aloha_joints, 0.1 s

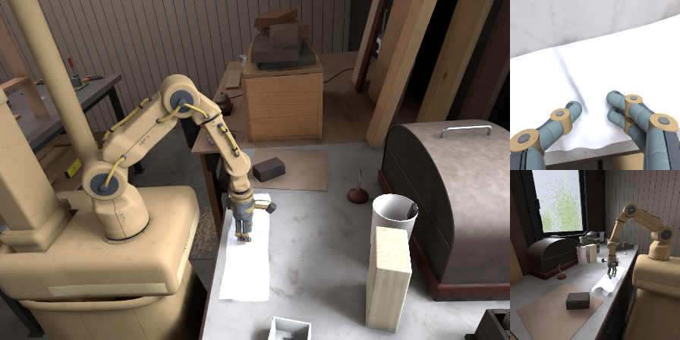R joints -21 47 114 -6 22 117, 325 102 14, 0 0 -100, -20 -98 0, 22, tips 0 -19 122, 10 17 123, -10 18 123. Torso joints 526. Camera 436 -550 644, -9 84 -54, 99 5 -9
[-0.365, 0.817, 1.996, -0.100, 0.380, 2.046, 0.21, 0.000, -0.019, 0.122, 0.010, 0.017, 0.123, -0.010, 0.018, 0.123, 0.526]

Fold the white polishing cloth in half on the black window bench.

[-0.364, 0.823, 1.993, -0.099, 0.378, 2.045, 0.14, 0.000, -0.016, 0.122, 0.010, 0.013, 0.123, -0.010, 0.015, 0.123, 0.526]
